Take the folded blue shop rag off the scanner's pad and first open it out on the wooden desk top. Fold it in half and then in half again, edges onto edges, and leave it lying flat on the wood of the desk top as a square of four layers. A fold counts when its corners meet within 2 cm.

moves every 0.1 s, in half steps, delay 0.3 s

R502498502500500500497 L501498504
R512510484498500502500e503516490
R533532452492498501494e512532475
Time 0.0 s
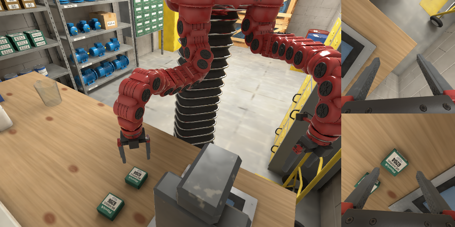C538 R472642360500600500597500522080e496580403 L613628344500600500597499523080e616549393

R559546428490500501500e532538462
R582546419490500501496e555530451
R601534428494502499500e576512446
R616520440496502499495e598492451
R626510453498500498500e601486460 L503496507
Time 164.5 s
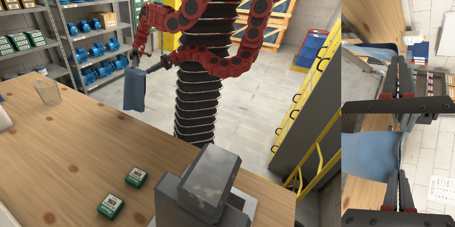C538 R447612501497525403499403475003e467552551 L469612492414534463468406486003e563596483

hold
hold
hold
hold
hold
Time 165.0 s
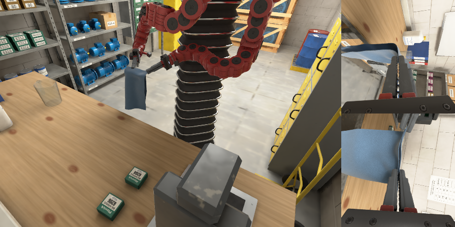C538 R447612501497525403499403475003e467552551 L469612492414534463468406486003e563596483

hold
hold
hold
hold
hold
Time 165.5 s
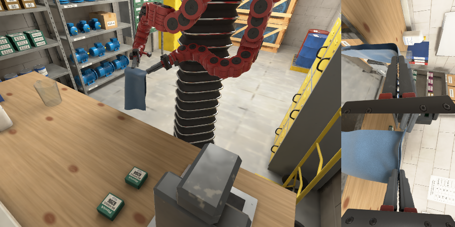C538 R447612501497525403499403475003e467552551 L469612492414534463468406486003e563596483

hold
hold
hold
hold
hold
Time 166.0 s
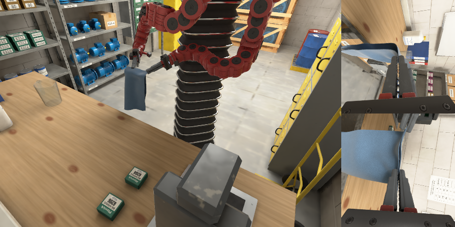C538 R447612501497525403499403475003e467552551 L469612492414534463468406486003e563596483

hold
hold
hold
hold
hold
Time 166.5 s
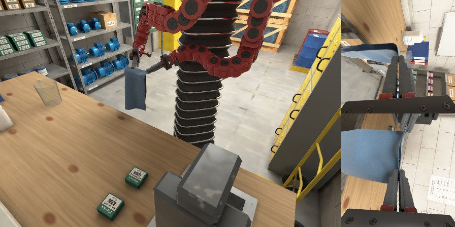C538 R447612501497525403499403475003e467552551 L469612492414534463468406486003e563596483

hold
hold
hold
hold
hold
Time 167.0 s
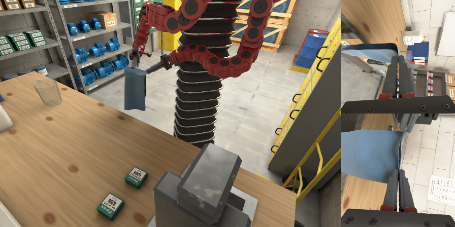C538 R447612501497525403499403475003e467552551 L469612492414534463468406486003e563596483

hold
R491504480 L491504480500496502500e497512504
R477510460500496500500 L481510465500494502500e495522505
R466516443500494500500 L469516447500492502500e490524503
R461520434502492500500e451518448 L466518441500492500500e488520500
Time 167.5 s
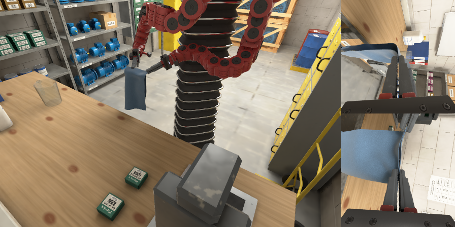C538 R447612501497525403499403475003e467552551 L469612492414534463468406486003e563596483

R459520432502492502500 L464518438500490500500e486520502
R462520430502492502500 L465518436500490500500e485524506
R464518428 L467516437500492502500e485528508
R464516426502494500500 L467514435500492502500e487526506
R468512425 L472512427
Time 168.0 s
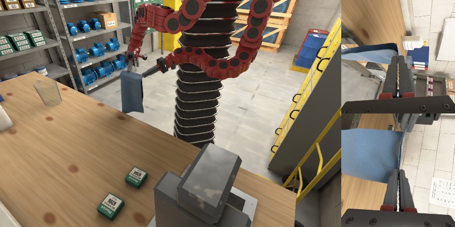C538 R441615492501525403500403475003e460555545 L464615484416534458469406485003e561600484

R473508423e466508439 L474510426
R475506422e478504430 L477504420
R477504420e480506426 L477502418
R477502418e480508426 L480502416
R479502418e482506431 L477500418
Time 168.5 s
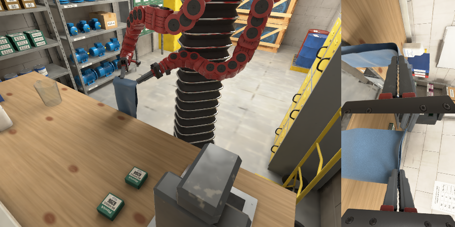C538 R434618478505526403501403475003e451557535 L457618471418534454470406484003e559604484

R477502420 L479500418
R479502420 L479502418
R477504420e479504438 L479502418
R479506420e481504437 L479504420
R479510420504502501500e481504435 L479510418
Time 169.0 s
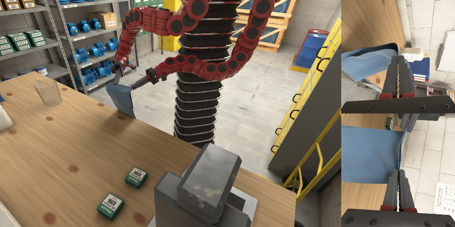C538 R430619463505526404501403474003e448558522 L452620456418534454471406484003e557602477

R479516420506502501500e482504431 L479514420e477500480
R479522422510502501500e484506427 L481520421
R481526424512500502500 L481522424
R480528426512500502500 L480528426500500498500
R480532428512500502500e485512423 L480532430503500496500
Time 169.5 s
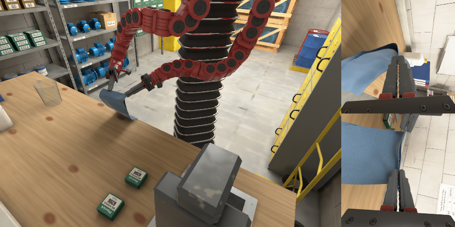C538 R425621448504527404501404473003e444558511 L447622441418534454470406483003e554600472

R480538430514502500500e485514423 L482538431503500492500
R482540431514502500500e487514423 L484540431505498491500
R481542433516502500500e492518418 L485542433506498489500
R481544435516500502500e494516418 L483544435506500489500
R483548439518500503500e493518420 L485548439508500487500
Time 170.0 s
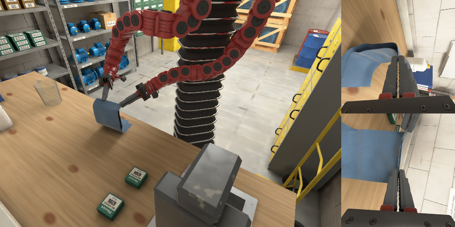C538 R421627434505534406502406466003e441560497 L443627427418536455469407483003e548600470

R484548445518502503500e494520428 L486544445508500487500
R489536462514502502500 L487524464
R497520479 L493512481
hold
hold
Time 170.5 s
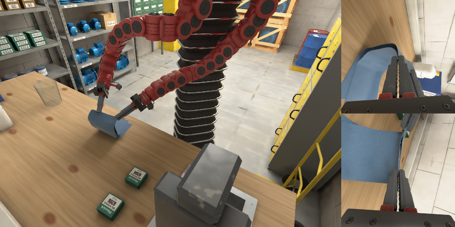C538 R417636421505543410502410457003e439563482 L440637414421543456462410479003e537596467

R502498502 L502494502
R502498502
hold
hold
R505490507495500493500 L505488507512494504500
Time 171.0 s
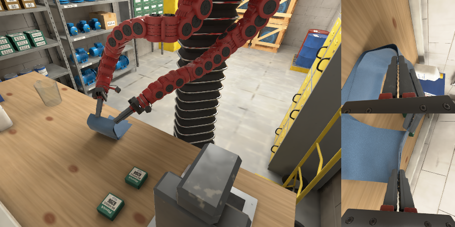C538 R416639419504547412502412453003e439564479 L439639412422546457460411477003e534595465

R508482513490500486500 L510480514525488508500
R512476518484500482500 L511470520536482513500
R513472520483500479500 L512466526540480516500
R516470518481500479500 L514468526542480516500
R516472518481500477500 L512464526542480518500
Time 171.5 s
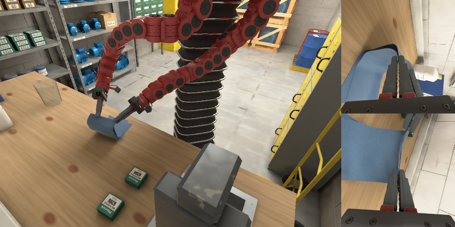C538 R416639419505545411500411455003e439564479 L439639412423547457461412473003e535594465

R516472518479500477500 L510464526544480516500
R515472520479502477500 L513466524544478516500
R517466523479504479500 L512460528547480511500
R516460527479506481500 L514456528548482507500
R518454531478508485500 L514448532550486501500
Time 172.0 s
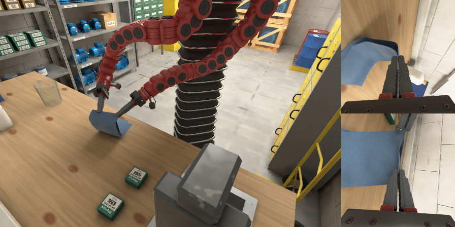C538 R419634422510534407488407465003e438569484 L441633416423550460476420446003e539593465

R519450535478510487500 L513442536551490497500
R519448537477510489500 L515442537551492493500e492442471
R517446539477512489500e513494550 L515438538552494491500e486434470
R516442543479510491500e508486560 L516436543548494491500
R513438550483512493500e510472568 L513432548544496492500
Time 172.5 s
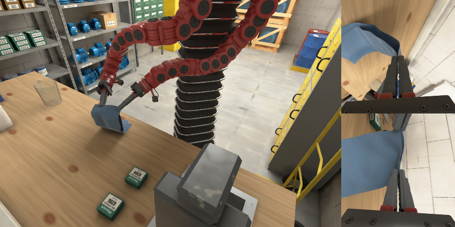C538 R421627427509520402475406478003e440571490 L444625421425558467487439422003e542589461

R512438556487512494500e516462573 L511432552539498494500
R514438559490512497500e519456578 L510434554535500495500
R512436558492510497500e522456574 L511436552533500495500
R512442554492510497500e529460567 L507438550529502496500
R508458542 L505454537521502497500
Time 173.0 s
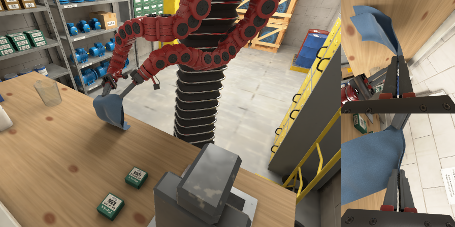C538 R424617434502508400468405492003e443567501 L446613429429568483488465407003e540579457

R506474525
hold
hold
hold
hold
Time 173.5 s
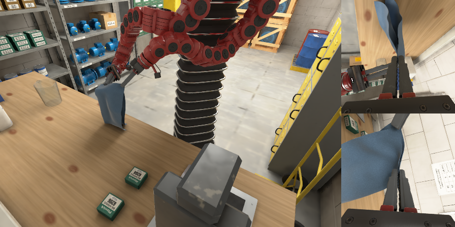C538 R425608443496504400466406498003e448560513 L447604437431572496487482403003e539572454

hold
hold
L502496502
R502496502
hold
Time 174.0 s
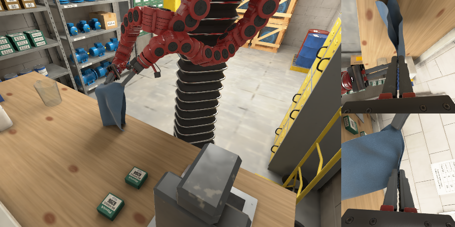C538 R426608444496504400466406498003e448560513 L447604437431572496487483402003e539571454

hold
hold
R502498502
hold
hold
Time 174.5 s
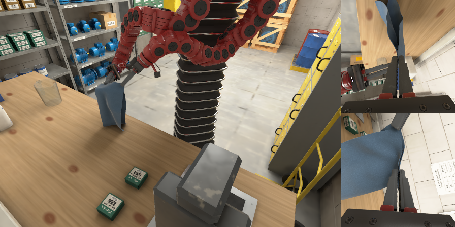C538 R426607444496504400466406498003e448559513 L447604437431572496487483402003e539571454

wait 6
R502498498 L504498501
R505498482502496502500 L504500484496498501500
R506500460502492502500 L507502465492496503500
R506502442504490503500 L507504449488494502500
R508504432504488501500 L509506441485492504500
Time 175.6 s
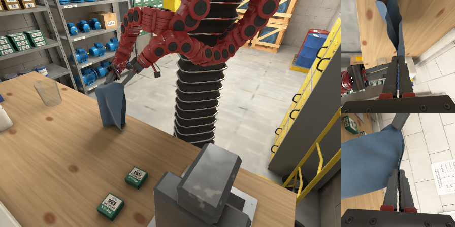C538 R425608444496504400466406498003e448560513 L447604437431572496487483402003e539571454

R506504430506488501500 L509506437484492502500
R508502432506488503500 L511508437481492503500
R507498436503486505500 L512504443473492502500
R508496443503484507500 L511502449465492503500
R507494449503480508500 L510498459457494504500
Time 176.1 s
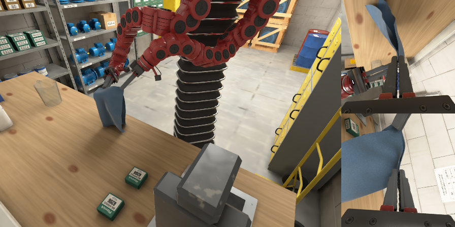C538 R426609434502506400467406494003e445559506 L448605429430571489491476403003e540572453

R506492456501480508500 L509498469451494503500
R506490460501480510500 L508494473447496502500
R505490464501482510500e481504447 L508492475447494502500
R505490464501480510500 L510494475447494502500
R507490465500480512500 L507492477447496502500
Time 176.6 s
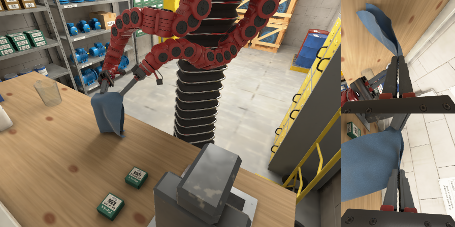C538 R427609423513509401472405488003e440558495 L449606419430566472495456410003e542576454

R507490469500482514500 L507492481448498499500
R505488477500484516500 L506492487449502493500
R504486486499486520500 L503488496449504487500
R503484494499486522500 L504486503450506481500
R502486498499486524500 L505488505451506479500
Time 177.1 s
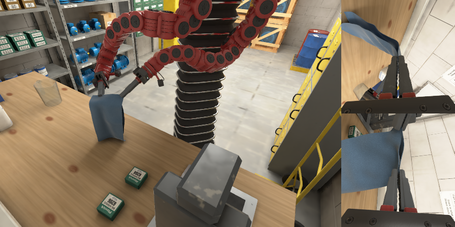C538 R428607416525510404481403485003e436558486 L451605414431552450498429430003e545582460

R502486498499488524500 L505486505453506477500
R503488496499488524500 L503488505453506477500e490522529
R500488498499490522500 L503488505456506480500
R500490500500492516500 L503490505468504485500
hold
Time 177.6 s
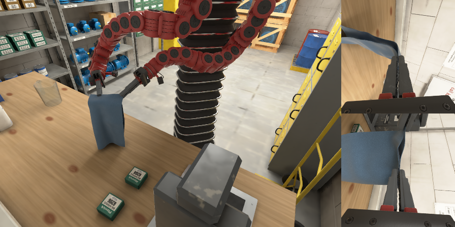C538 R428605414532514406496401484003e435555482 L451603413433541437487411456003e545585466

hold
hold
hold
L502498502
hold
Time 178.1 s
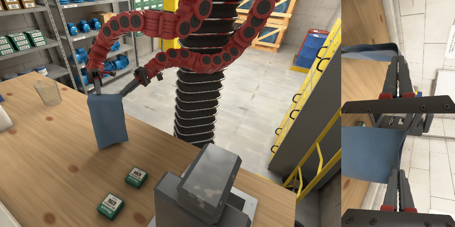C538 R427604413535517408506401484003e434553480 L451602413435534432477406475003e544588469

hold
hold
hold
hold
hold
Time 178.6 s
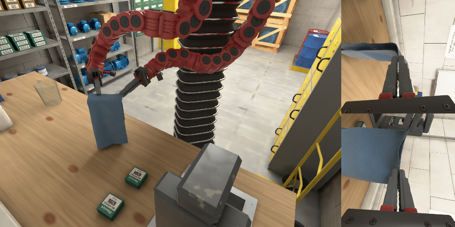C538 R427604413535517408506401484003e434553480 L451602413435534432477406475003e544588469

hold
hold
hold
hold
hold
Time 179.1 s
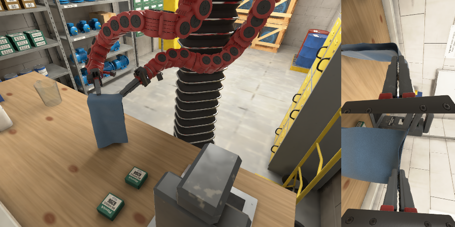C538 R428604413535517408506401484003e434553480 L451602413435534432477406475003e544588469

hold
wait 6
L502498502e493506505
Le491516505
Le489524505
Le487526508
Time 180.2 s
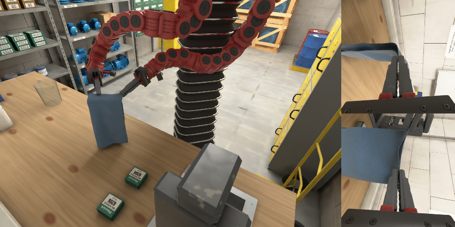C538 R428604413535517408506401484003e434553480 L451602413435534432477406475003e544588469

Le486526510
Le486526514
Le483528520
Le482526524
Le482518524
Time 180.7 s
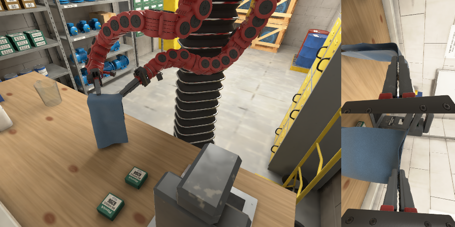C538 R427604413535517408506401484003e434553480 L451602413435534432477406475003e543591469

Le484514526
Le484510526
Le484506526
Le484502526
Le486500528
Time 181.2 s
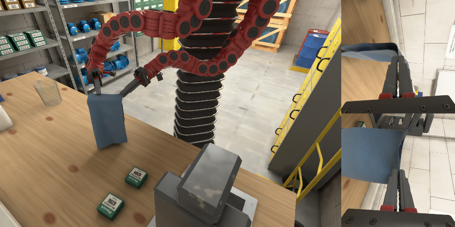C538 R427604413535517408506401484003e435553480 L451603413435534432477406475003e541596473

Le484496530
hold
Le486490524
Le489486523
hold
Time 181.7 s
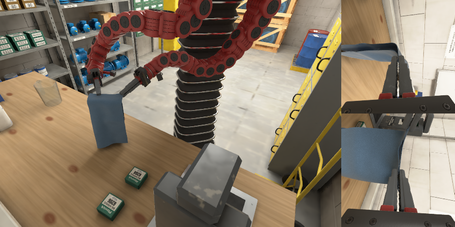C538 R428604413535517408506401484003e435553480 L451603413435534432477406475003e539596478

Le493480519
hold
Le496474516
hold
Le499472508
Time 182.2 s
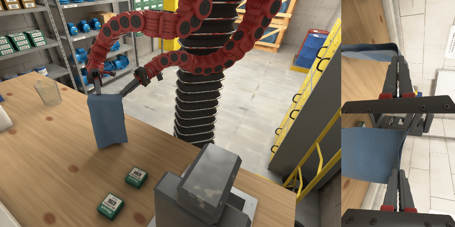C538 R427604413535517408506401484003e435554480 L451602413435534432477406475003e538595482

hold
Le500470502
hold
R502500512 L502498514e505476505
R503506537502498500500e490502527 L501504538
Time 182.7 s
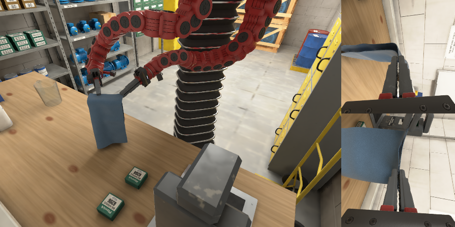C538 R428604413535517408506401484003e435554480 L451603413436534431477406475003e538591485

R503514563504498503500e489502547 L501514565500500498500
R502522585508498503500e485500564 L498522587502500498500
R500530597510500503500e490504569 L496528596503500496500
R500536599512500504500e492506568 L498536597505498495500
R498542595513500506500e495508562 L501544593507498493500
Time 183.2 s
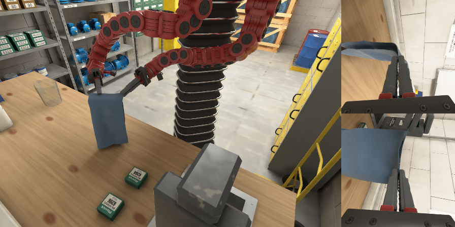C538 R428605416535518408506402483003e434554483 L451603417435534432477406475003e539588489

R501550589517500507500e496508556 L502550587509498491500
R500554583519500507500e494510554 L500556583510500489500
R500558581521500509500e497508548 L500560581512500490500
R500560581521500509500e502516543 L500566581512500488500
R500560581521500509500e501512538 L500566581512500488500
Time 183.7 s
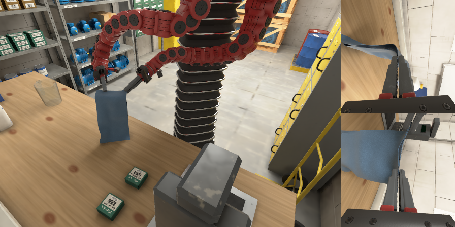C538 R427612434535525410509403477003e433555495 L451610434437538433474408472003e540591500

R501560579519500507500e500520542 L501566579512500490500
R501562577519500507500e503524539 L501566577512500490500
R501564577517500507500e502526543 L501566575512500490500
R501564575517500507500e506530539 L501568577512500490500e491508517
R501564575517500507500 L499568577511500492500
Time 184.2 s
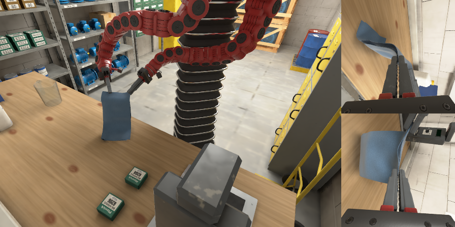C538 R427623449533538414514408465003e433557504 L450623449440547436467412466003e540593507

R501562575517500507500e511538534 L499566577509500491500
R501566577515500506500e519548537 L501568575509500491500
R501566577513500506500e523560540 L503570579509502491500
R501564577511500506500e528570542 L501564575509502493500e477492505
R500560573509500505500e536580542 L502560573509502493500e473482502
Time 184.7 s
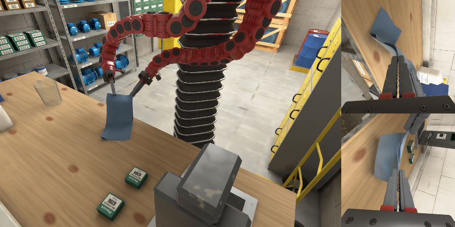C538 R427636463532548418517412455003e434563512 L450635463443555439463416460003e539595510

R500548557507500505500e539576536 L502548559507500495500
R501532536e532556527 L504534539
Re520532513
L503504507502500498500
hold
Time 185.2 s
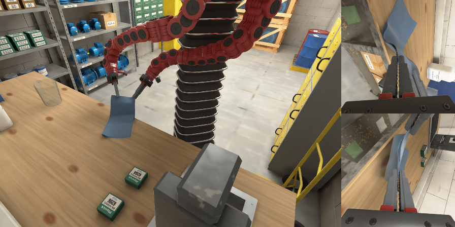C538 R427648477531555422520417449003e440576519 L450648478445560442459420456003e536595512

hold
R504496499
hold
hold
hold
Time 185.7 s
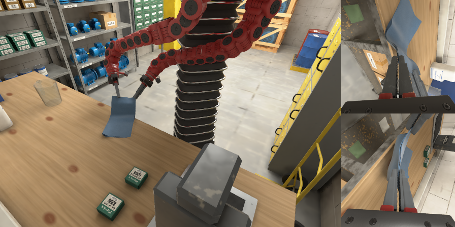C538 R426650479530556423520417448003e442580521 L450650480446562442458421455003e534594512

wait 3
R504498499 L503498496
hold
R505498497
hold
hold
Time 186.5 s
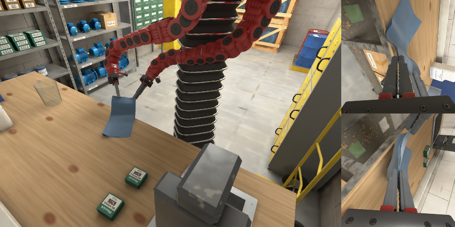C538 R427650479530556423520417448003e442579521 L450650480446562442458421455003e534594512

hold
R501494494509502495500 L503494494509496509500
R500490486515506492500 L502492486518490519500
R499486480522506489500 L501488478524486528500
R500482474526506488500 L500486472528484532500
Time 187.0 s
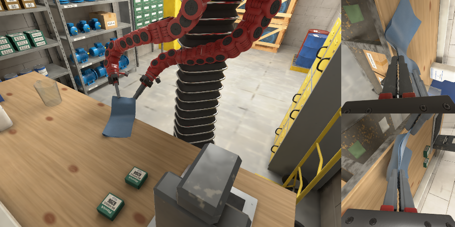C538 R427650479530556423520417448003e441578521 L450650479446562442458421455003e534594512

R500482474526506486500 L500484472529482537500
R500482474526506486500 L502484472529482537500
R499482476526506486500 L500482472529482537500
R500484474526508486500 L500486472529484535500
R496482469530508486500 L501484466532484531500
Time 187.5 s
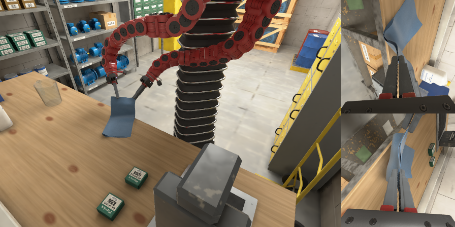C538 R426648475531563429513423438003e435566516 L450649476442562447473424441003e539597512

R499484462534506489500 L500482460536486527500
R499480449540504492500 L501484452542490518500
R496480445545502496500 L500482443545494512500
R498482443545500498500 L497480437544496506500
R498482445542500500500e493440382 L495478439542498504500
